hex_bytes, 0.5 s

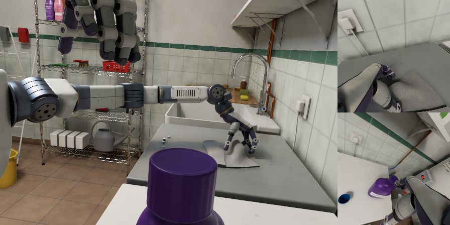R -85 8 315, 0 100 0, 77 0 -63, 96, tips 15 -12 123, 21 106 124, 4 106 125, -13 107 122, -28 104 102. L 289 348 928, -4 91 -41, -100 -6 -5, 78, tips 6 7 124, 21 -87 125, 4 -86 125, -10 -38 106, -28 -99 105. Base. Camera 1228, 2 24 97, 100 -7 0

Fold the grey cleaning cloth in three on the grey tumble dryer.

8008008008008008000008008008008008008008008008008008008008008008007DB84F8307EB46F8E32E2800800800800800800800800800800800800800800800800800800
